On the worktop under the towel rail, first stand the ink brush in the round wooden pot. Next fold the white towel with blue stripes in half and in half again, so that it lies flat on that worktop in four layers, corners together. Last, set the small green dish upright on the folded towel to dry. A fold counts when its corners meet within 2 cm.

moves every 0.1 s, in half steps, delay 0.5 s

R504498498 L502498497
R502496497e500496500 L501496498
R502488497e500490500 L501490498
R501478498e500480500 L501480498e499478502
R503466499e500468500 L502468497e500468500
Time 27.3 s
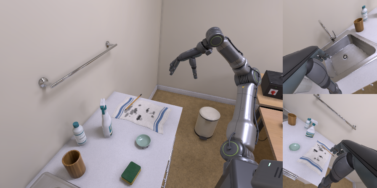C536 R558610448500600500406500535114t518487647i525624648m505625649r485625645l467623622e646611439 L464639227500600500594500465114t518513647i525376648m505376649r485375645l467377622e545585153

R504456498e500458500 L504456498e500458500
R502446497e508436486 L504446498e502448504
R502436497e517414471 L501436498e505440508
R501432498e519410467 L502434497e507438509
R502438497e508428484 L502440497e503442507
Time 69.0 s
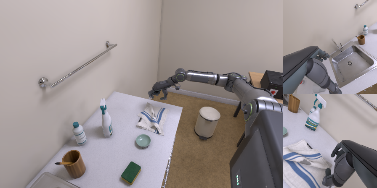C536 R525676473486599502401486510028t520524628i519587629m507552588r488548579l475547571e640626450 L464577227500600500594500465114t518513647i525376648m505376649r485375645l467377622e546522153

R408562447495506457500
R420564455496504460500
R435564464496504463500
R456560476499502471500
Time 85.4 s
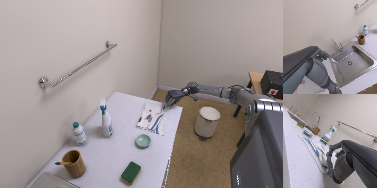C536 R546697476443581483427441466000t521547628i529558629m507553575r488551566l474550560e647644440 L464577227500600500594500465114t518513647i525376648m505376649r485375645l467377622e546522153

R505498499
R510498499
R516498500
R516498500
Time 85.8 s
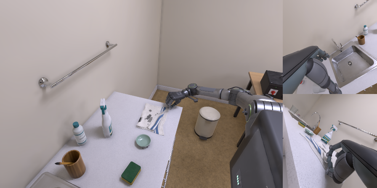C536 R547700476444581483426441466000t521547628i529558629m507553575r488551566l474550560e647645440 L464577227500600500594500465114t518513647i525376648m505376649r485375645l467377622e546522153

hold
hold
R502498497
hold
hold
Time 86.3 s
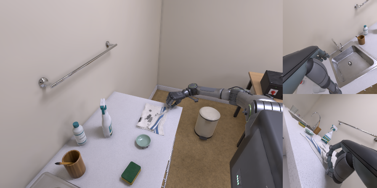C536 R548700477444581483426442466000t521547628i529558629m507553575r488551566l474550560e647645440 L464577227500600500594500465114t518513647i525376648m505376649r485375645l467377622e546522153

R502496497t500506497i495495496m500500501r500500501l500500501
R503494499t499495500i493509499m500499506r500498505l500500503
R504490500t499482501i493523500m500501509r500497510l501497508
R506486501t500476502i497526502m500499511r500499507l501498505
R509482501i498518501r500499504l500499503
R511474502t500491500i499509499m500499505r500500502l500500502
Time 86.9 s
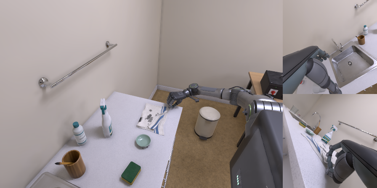C536 R549700477444581483426442466000t521547628i529558629m507553575r488551566l474550560e648644440 L464577227500600500594500465114t518513647i525376648m505376649r485375645l467377622e546522153

R511462502503500495500i499504499r500500502
R508450498504502486500m500500501r500500503
R498452480502502473500l500500502
R489462461499502462500
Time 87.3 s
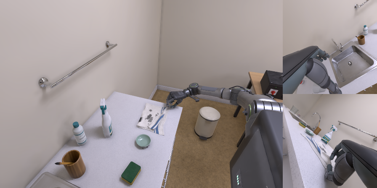C536 R550699477444581483426442466015t520533628i521579630m507553584r488548575l475547567e648643440 L464577227500600500594500465114t518513647i525376648m505376649r485375645l467377622e546522153

R478486440494500455500
R472504430491500453500l501499501
R468518429493506454500
R466518436496512456500
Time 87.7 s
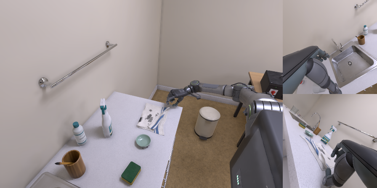C536 R551694478446583484424444465027t520524628i520588629m507552589r488548577l474547569e651637442 L464577227500600500594500465114t518513647i525376648m505376649r485375645l467377622e546522153

R463512445500518461500
R459502455506524466500
R453494465509530473500
R445484474513536482500
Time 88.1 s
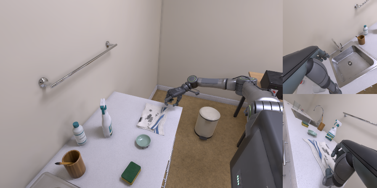C536 R549691469469593482413464467028t520524628i519588629m507552589r488548578l474547570e652628444 L464577227500600500594500465114t518513647i525376648m505376649r485375645l467377622e546522153

R439470482515540490500
R433460488516544500500
R429448490516544508500
R431442491516542516500
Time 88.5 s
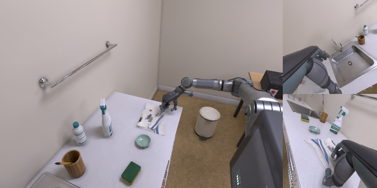C536 R545694460489598482405485474028t520524628i519588629m507552589r488548578l475546571e648632445 L464577227500600500594500465114t518513647i525376648m505376649r485375645l467377622e546522153

R443446494513534517500
R459458494510526515500
R479474497
hold
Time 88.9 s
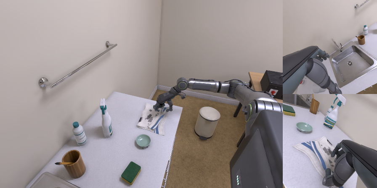C536 R534691456497600492400497498028t520524628i519588629m507552589r488548578l475546571e643635446 L464577227500600500594500465114t518513647i525376648m505376649r485375645l467377622e546522153

R498494499501502503500
R501498498
hold
R499500497
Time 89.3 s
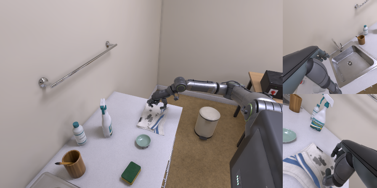C536 R522682456488599502403488519028t520524628i519588629m507552589r488548578l475546571e639638446 L463577227500600500594500465114t518513647i525376648m505376649r485375645l467377622e546522153

R484508488501506503500
R465516477502512504500
R443528463504520509500
R429534455506526510500
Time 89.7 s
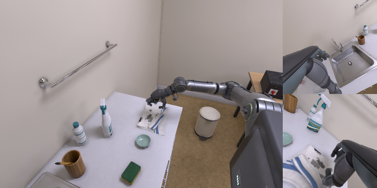C536 R521680456486599503403486522028t520524628i519588629m507552589r488548578l475546571e639639446 L464577227500600500594500465114t518513647i525376648m505376649r485375645l467377622e546522153

R420538450504528512500
R420542447504530512500
R429548451506526510500
R453556458505520508500
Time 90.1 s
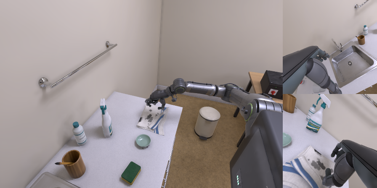C536 R518682454485599504404485525028t520524628i519588629m507552589r488548578l475546571e636644444 L464577227500600500594500465114t518513647i525376648m505376649r485375645l467377622e546522153

R478558466
R503552476
R517538482
R528520484
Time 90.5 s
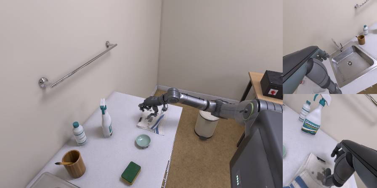C536 R505688447480598508411478539028t520524628i519588629m507552589r488548578l475546571e621668431 L463577227500600500594500465114t518513647i525376648m505376649r485375645l467377622e546522153

R535510481
R538502479
R539500477
R539498477
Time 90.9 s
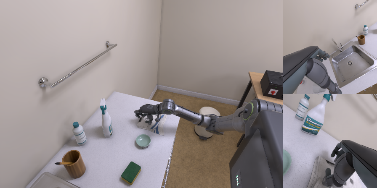C536 R499698440478597512415475547028t520524628i519588629m507552589r488548578l475546571e614683416 L463577226500600500594500465114t518513647i525376648m505376649r485375645l467377622e546522153

R537498478
R532500482
R524500487
hold
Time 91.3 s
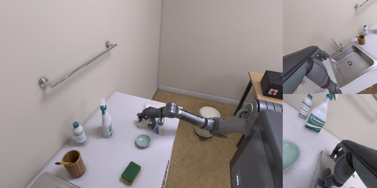C536 R504701437477597512415474546028t520524628i519588629m507552589r488548578l475546571e619685413 L463577227500600500594500465114t518513647i525376648m505376649r485375645l467377622e546522153

hold
hold
hold
hold
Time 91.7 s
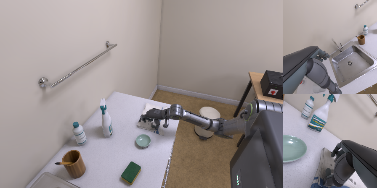C536 R510701434477597512415474546028t520524628i519588629m507552589r488548578l475546571e625685411 L463577227500600500594500465114t518513647i525376648m505376649r485375645l467377622e546522153

hold
R503498502
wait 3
R508500495
R515500490
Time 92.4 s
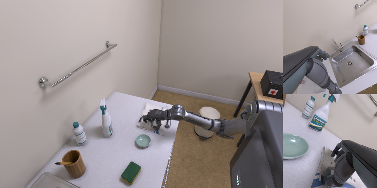C536 R512701433477597512415474546028t520524628i519588629m507552589r488548578l475546571e627685411 L463577227500600500594500465114t518513647i525376648m505376649r485375645l467377622e546522153

R524498487
R529492482
R525476485
R520462491
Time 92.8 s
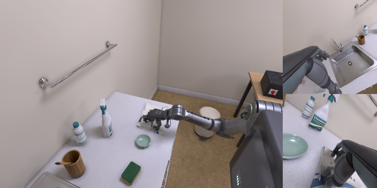C536 R512701433477597512415474546028t520524628i519588629m507552589r488548578l475546571e627685411 L463577227500600500594500465114t518513647i525376648m505376649r485375645l467377622e546522153

R504450505
R492446521
R479454543
R474466559
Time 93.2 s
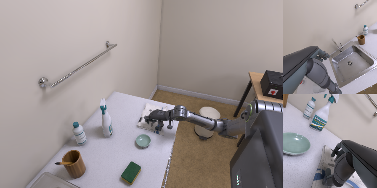C536 R516701431477597512415474546028t520524628i519588629m507552589r488548578l475546571e631685410 L463577227500600500594500465114t518513647i525376648m505376649r485375645l467377622e546522153

R476480560
R482486550
R490492529
hold
